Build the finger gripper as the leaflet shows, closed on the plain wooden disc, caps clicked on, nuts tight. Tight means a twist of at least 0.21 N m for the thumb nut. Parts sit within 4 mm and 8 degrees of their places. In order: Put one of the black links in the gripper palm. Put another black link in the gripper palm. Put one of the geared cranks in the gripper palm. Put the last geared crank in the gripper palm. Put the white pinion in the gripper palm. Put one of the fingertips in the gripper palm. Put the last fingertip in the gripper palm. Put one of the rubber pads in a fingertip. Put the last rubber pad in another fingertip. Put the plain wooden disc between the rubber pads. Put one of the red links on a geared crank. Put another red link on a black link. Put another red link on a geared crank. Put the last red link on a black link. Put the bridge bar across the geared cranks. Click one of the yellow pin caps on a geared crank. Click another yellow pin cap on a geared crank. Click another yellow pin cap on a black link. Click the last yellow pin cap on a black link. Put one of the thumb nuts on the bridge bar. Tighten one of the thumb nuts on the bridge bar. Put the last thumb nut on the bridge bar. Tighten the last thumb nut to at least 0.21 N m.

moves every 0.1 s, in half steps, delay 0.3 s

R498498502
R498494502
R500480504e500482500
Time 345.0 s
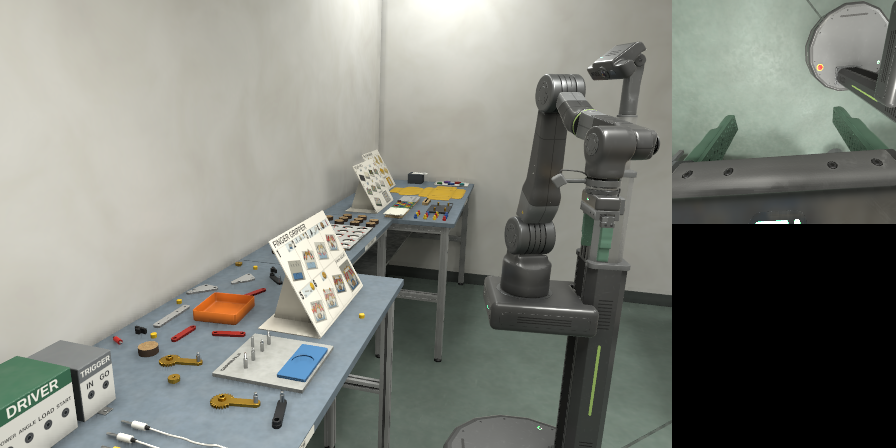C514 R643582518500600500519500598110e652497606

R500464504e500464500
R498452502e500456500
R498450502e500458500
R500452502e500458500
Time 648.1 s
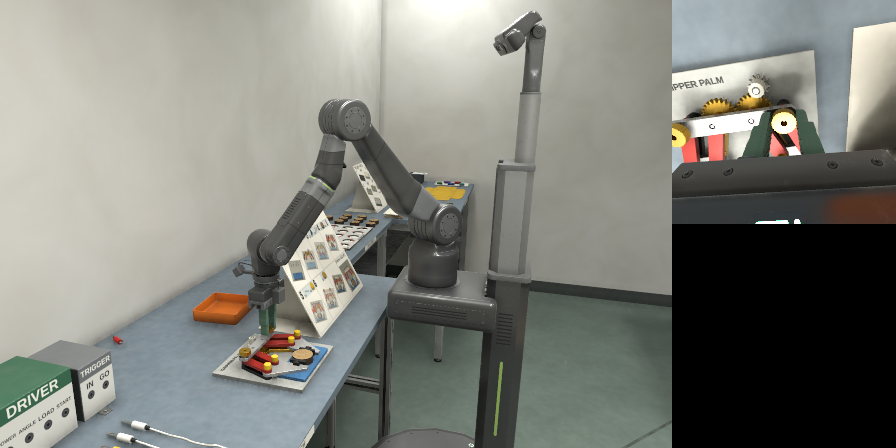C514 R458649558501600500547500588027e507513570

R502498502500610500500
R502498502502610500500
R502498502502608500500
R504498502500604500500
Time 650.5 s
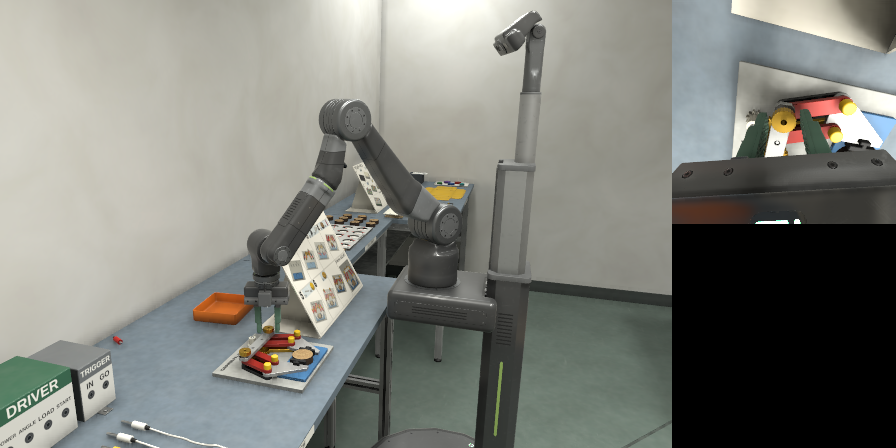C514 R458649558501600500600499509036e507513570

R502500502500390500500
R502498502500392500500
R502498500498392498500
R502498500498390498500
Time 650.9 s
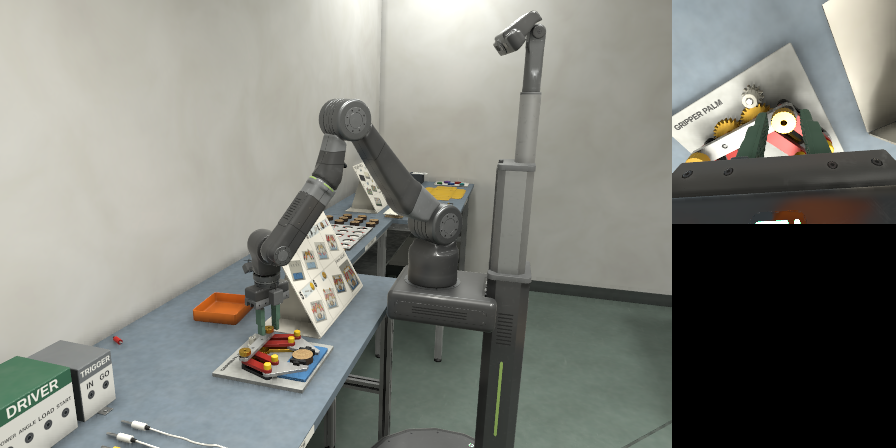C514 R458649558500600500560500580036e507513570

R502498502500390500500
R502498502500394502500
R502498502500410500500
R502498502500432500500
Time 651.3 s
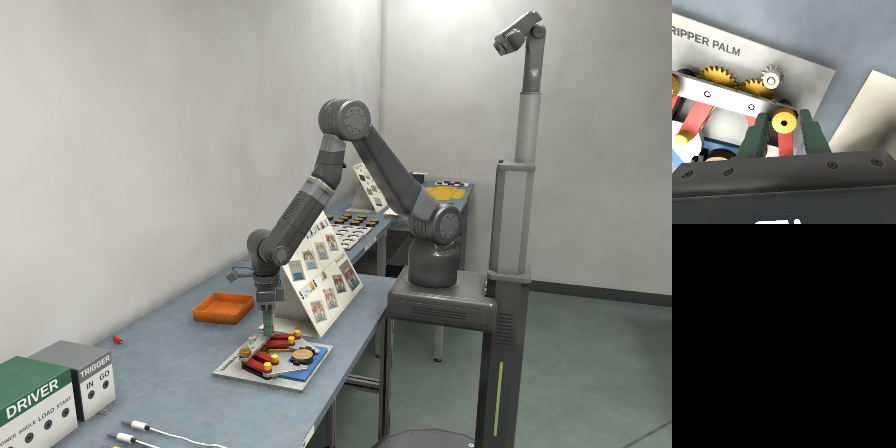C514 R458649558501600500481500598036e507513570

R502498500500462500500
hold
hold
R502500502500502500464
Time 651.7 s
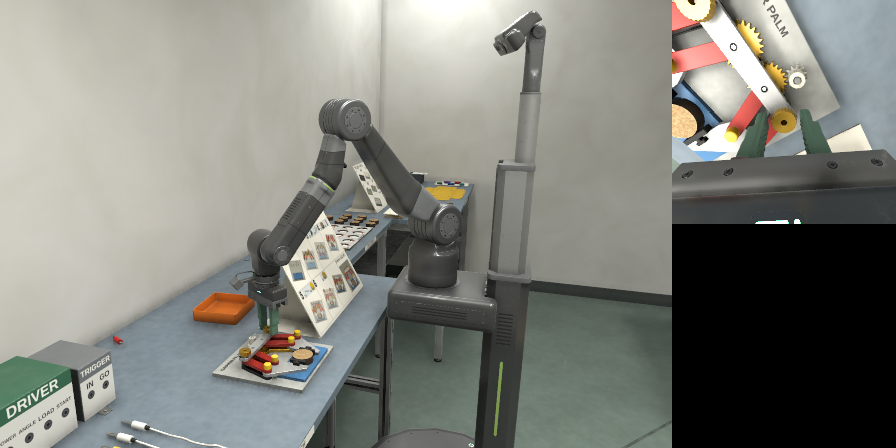C514 R458649558501600500428500570036e507513570

hold
hold
hold
hold
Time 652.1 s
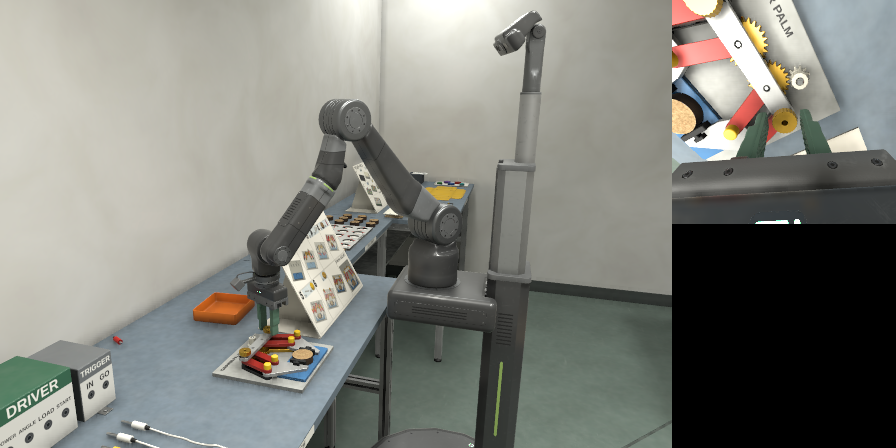C514 R458649558501600501427500569036e507513570

hold
R502498502498506500500
R502498502500544500500
R502498502500584500500
R502498500500600500500
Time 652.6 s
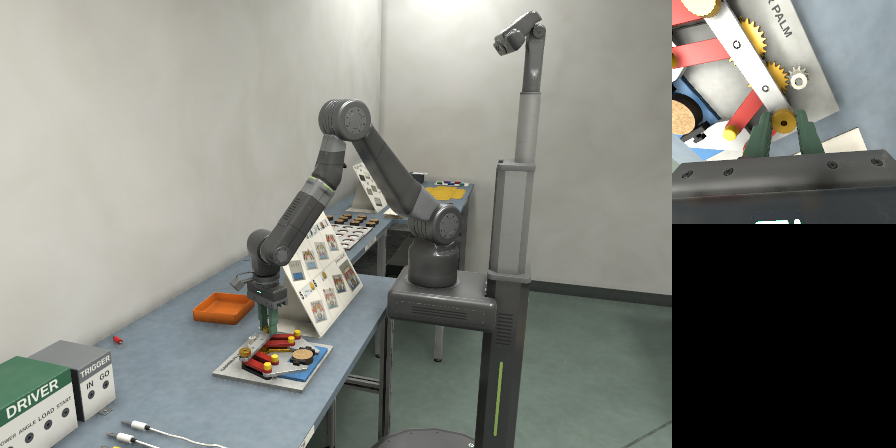C514 R458649558501600501428500569027e507513570

R502498500500604500500
R502498500500604500500
R502498502502604500500
R502498502502604500500
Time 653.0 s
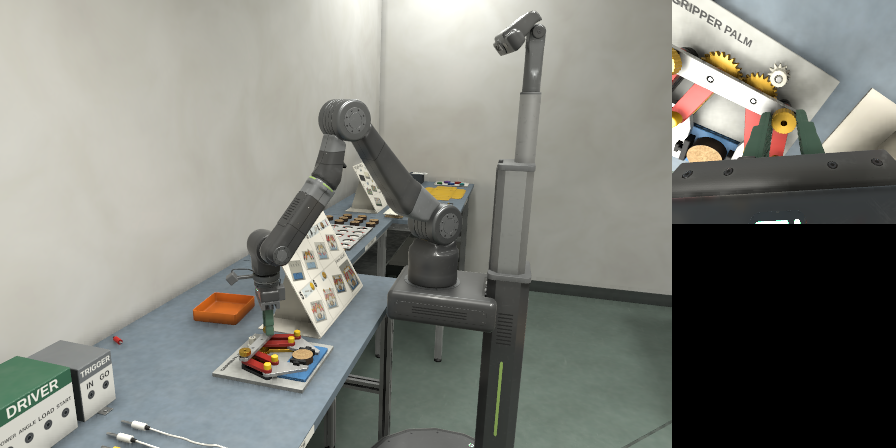C514 R458649558501600500481500598027e507513570

R502498502502604500500
R502498502502604500500
R502498502502604500500
R502498502502606500500
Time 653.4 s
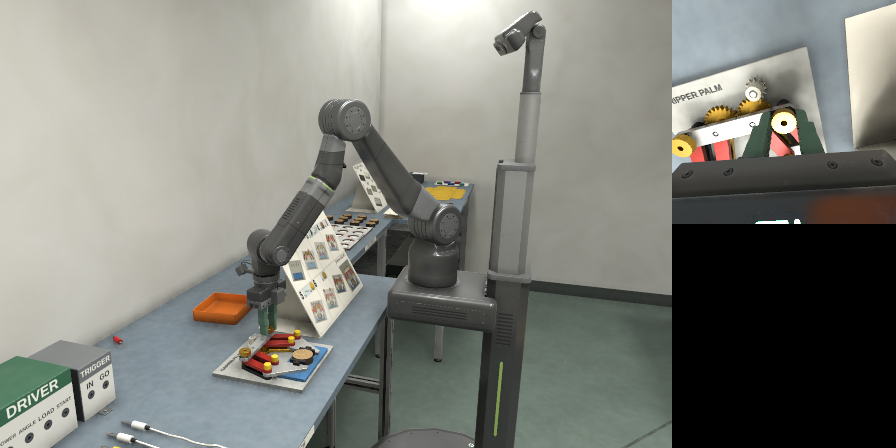C514 R458649558501600500557500582027e507513570

R502496502502602500500
R502496502502584500500
R502496502500562500510
R504496502500534500509
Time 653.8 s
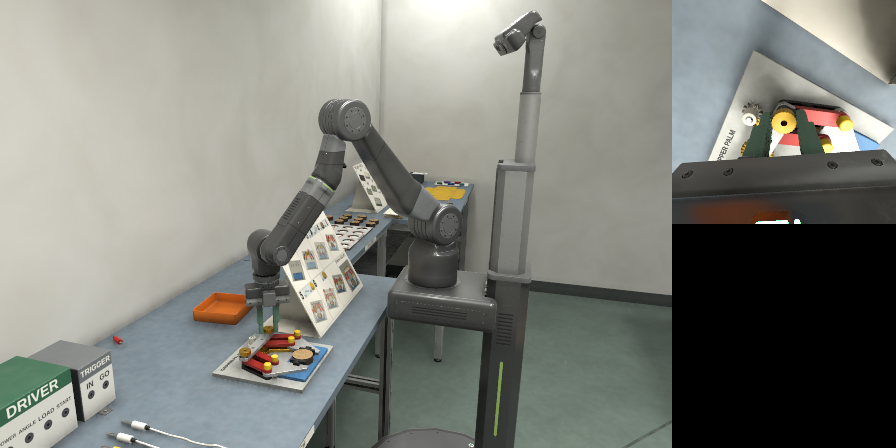C514 R458649558501600500599499516027e507513570

hold
R502498500500502500500
hold
hold
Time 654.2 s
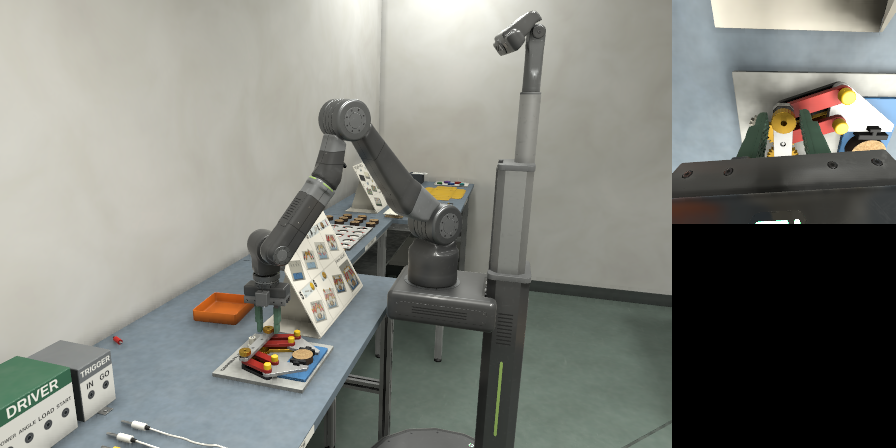C514 R458649558501600500598499478037e507513570

R502498502
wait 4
R502498502500458500500
R502498502500418500500
R502498500500406500500
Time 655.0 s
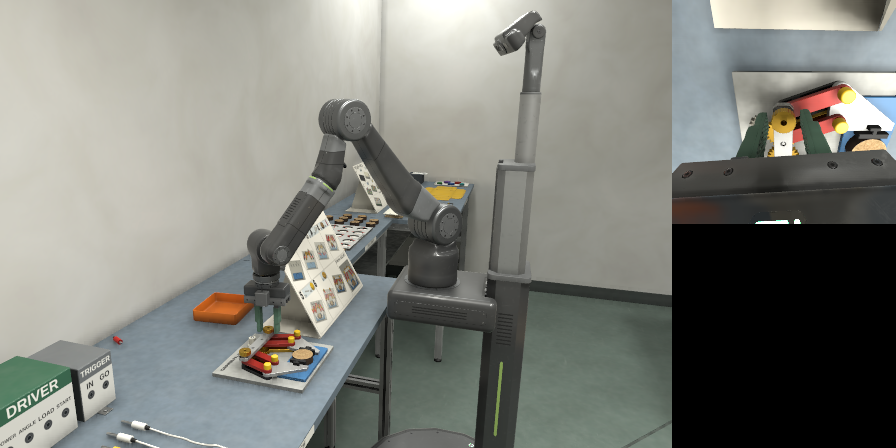C514 R458649558501600500597499478036e507513570

R502498500500406500500
R502498502498404500500
R502498502498406500500
R502498502500424500500
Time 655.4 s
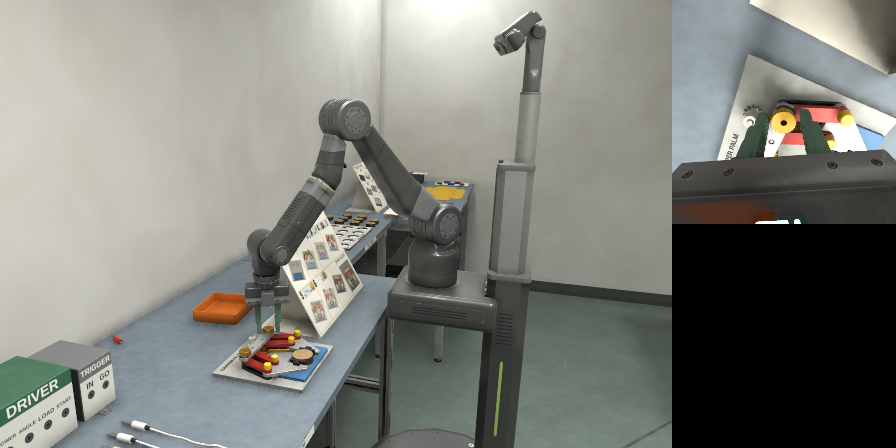C514 R458649558501600500597499526036e507513570

R502500502500446500500
R502500502500472500500
R502498502500492500500
hold
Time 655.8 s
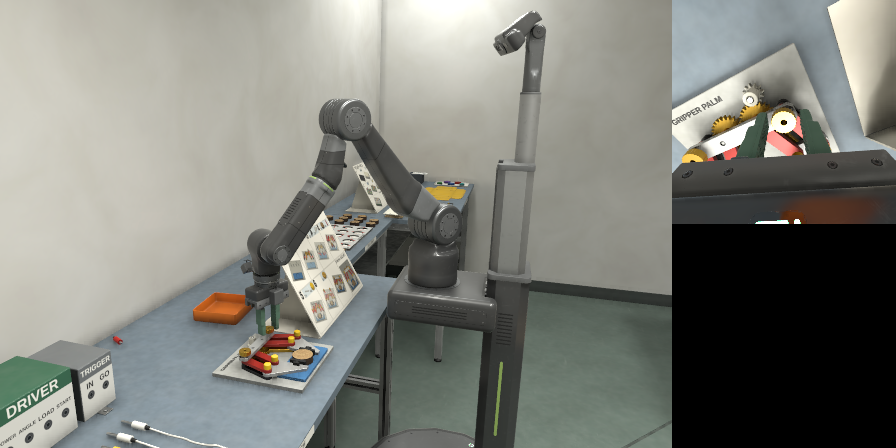C514 R458649558501600500560499580036e507513570

R502498500500500500464
hold
hold
hold
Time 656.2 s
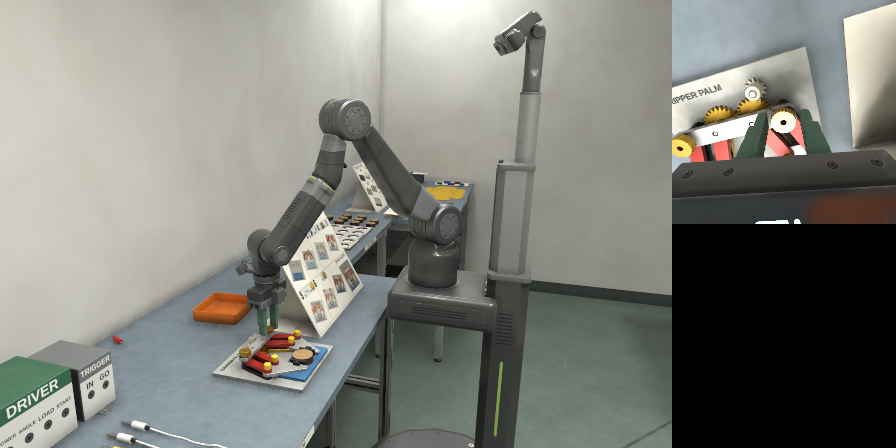C514 R458649558501600500549499587036e507513570

hold
hold
R502498502500506500500
R502498502500540500500
R502498502500574500500
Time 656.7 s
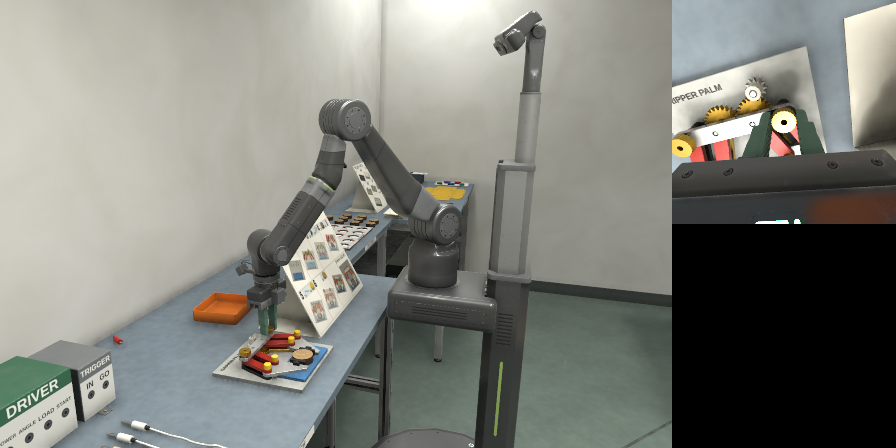C514 R458649558501600500549499587027e507513570

R502498502500588500500
R502498502500592502500
R502498502500592502500
R502498502500588500500
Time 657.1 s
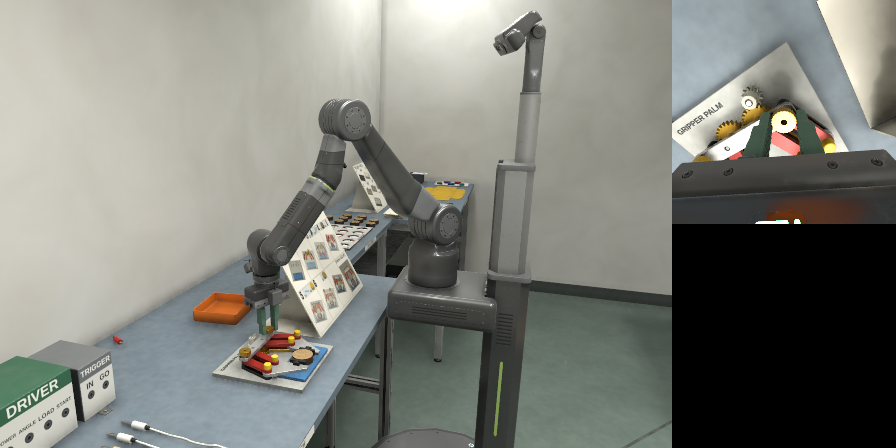C514 R458649558501600500578499563027e507513570

R502498502500572500500
R502498502502552500500
R502498502500528500500
R502498502500510500500
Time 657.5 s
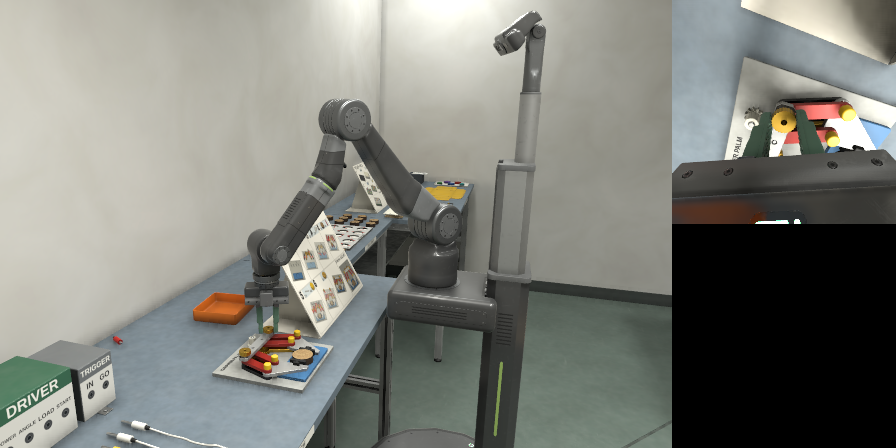C514 R458649558501600500600499501027e507513570

hold
hold
R502498502500528500500
R502498502500552500500
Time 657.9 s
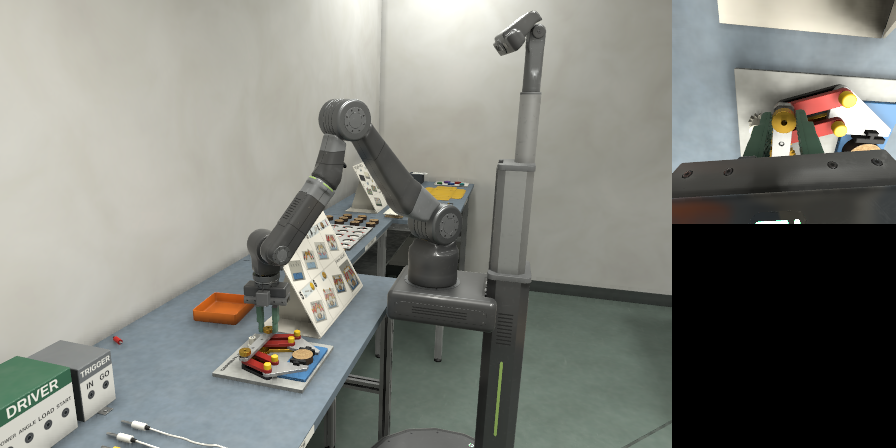C514 R458649558501600500599499484026e507513570

R502498502500538500500
hold
R502498500
hold
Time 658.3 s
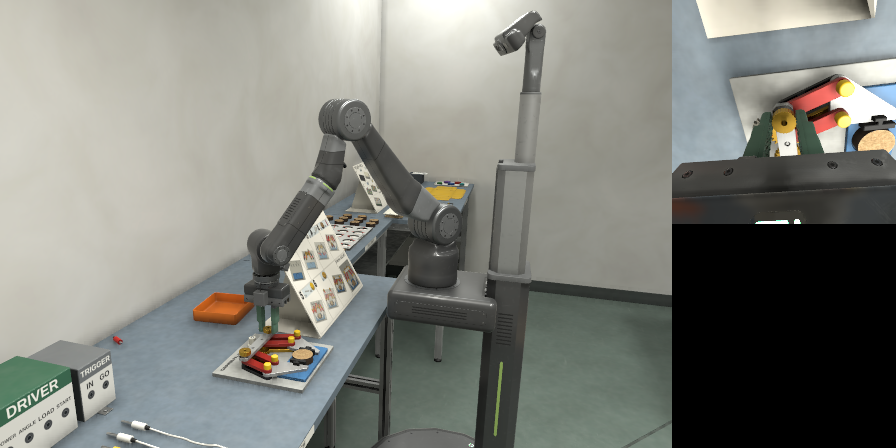C514 R458649558501600500594499466026e507513570

hold
hold
R502498500500502500510
hold
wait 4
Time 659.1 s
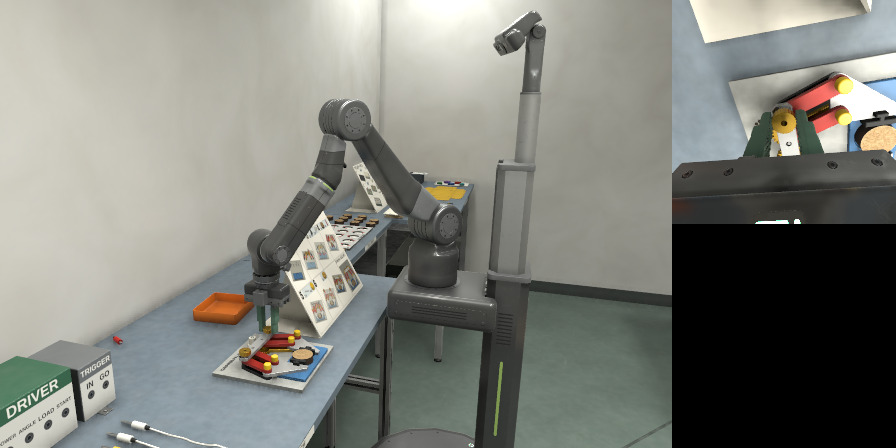C514 R458649558501600500592499461026e507513570

R502480502500502500540
R502446502500502500540
R509414487500500500540
R517396462500500500534
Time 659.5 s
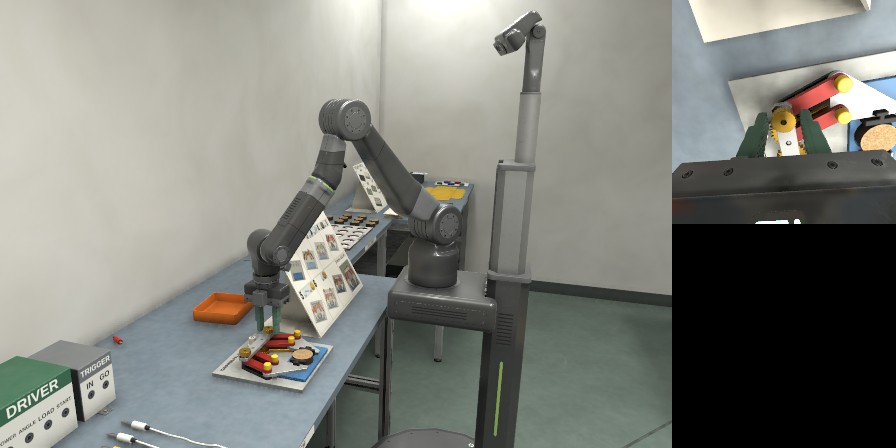C514 R458649558501600500592499460036e507513570

R527400435
R533418415
R533444413
R528464429
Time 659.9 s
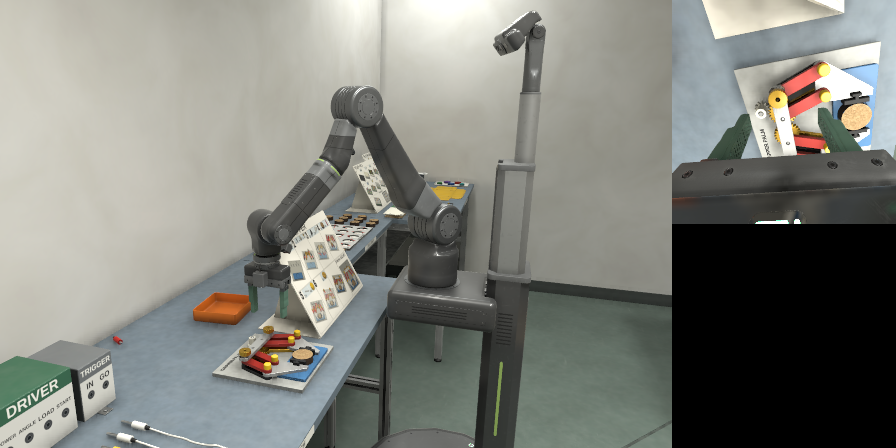C514 R459633554501600500592499460076e517504573

R518482456
R509492483
hold
hold
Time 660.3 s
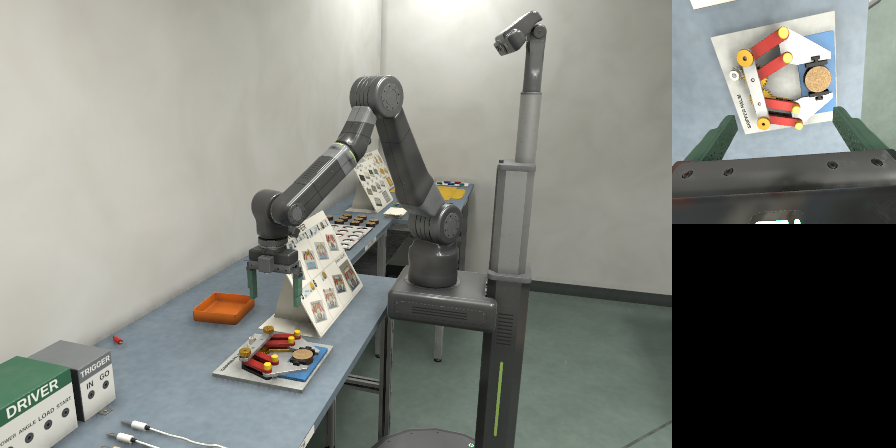C514 R466619537501600500591500460110e527499570

hold
hold
hold
R500500500
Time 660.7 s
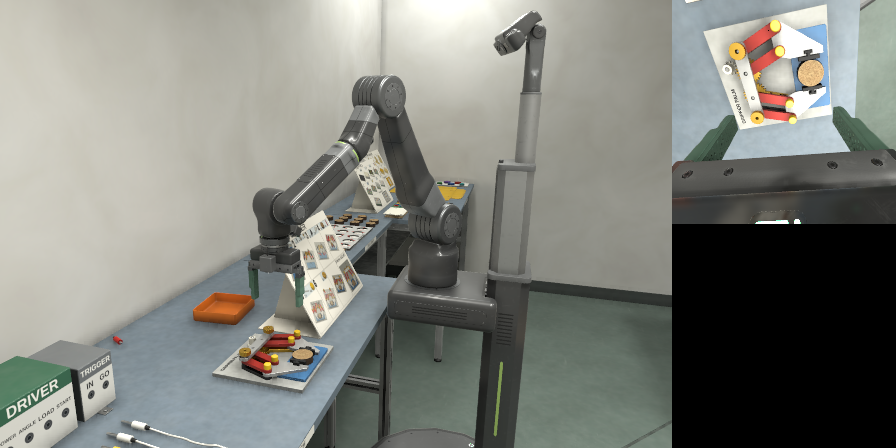C514 R467618534501600500591499460110e528499569

hold
hold
hold
hold
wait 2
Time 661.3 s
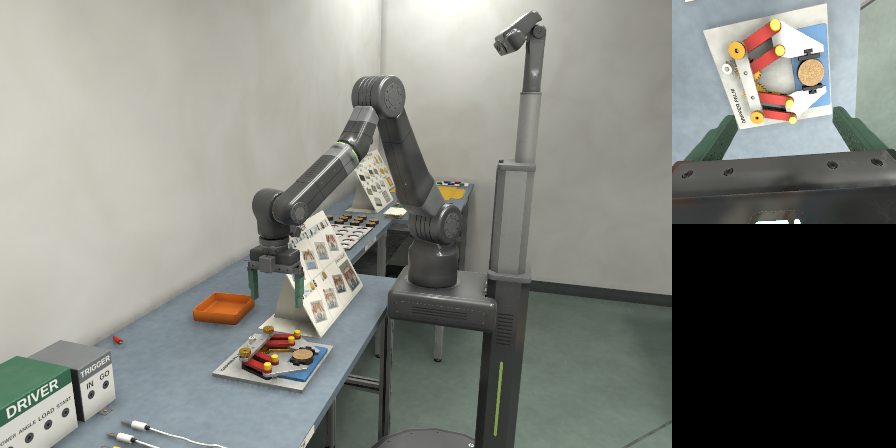C514 R467619534501600500591499460110e528500569

hold
hold
hold
hold
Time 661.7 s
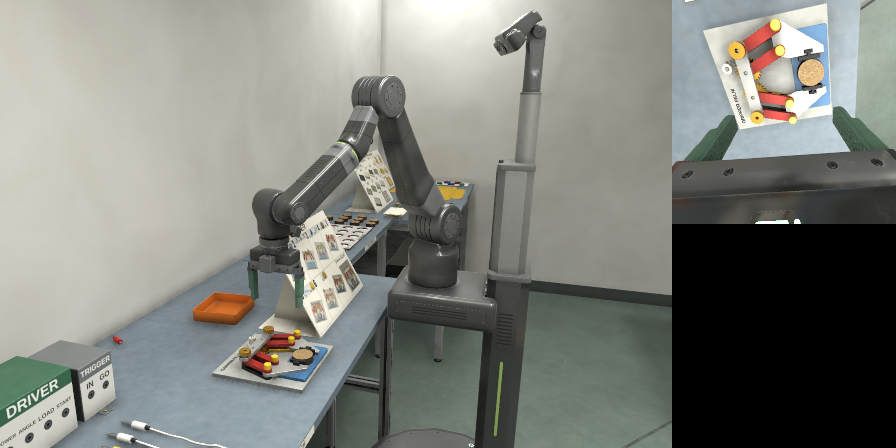C514 R467619534501600500591499460110e528500569

hold
hold
hold
hold
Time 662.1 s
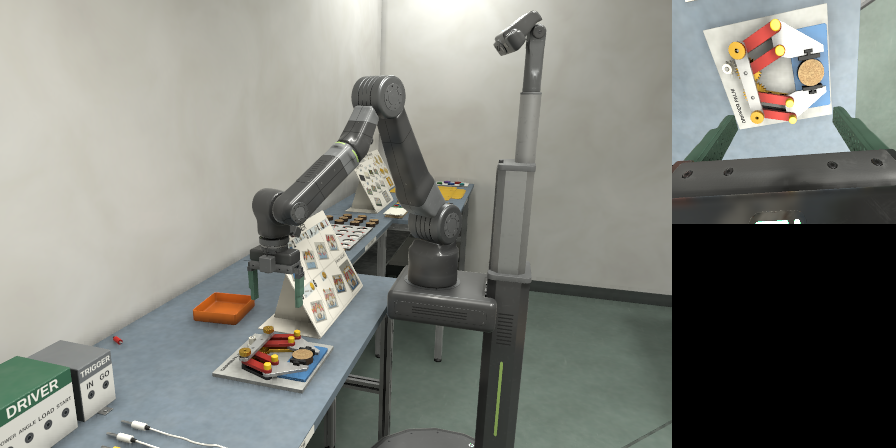C514 R467619534501600500591499460110e528500569

done
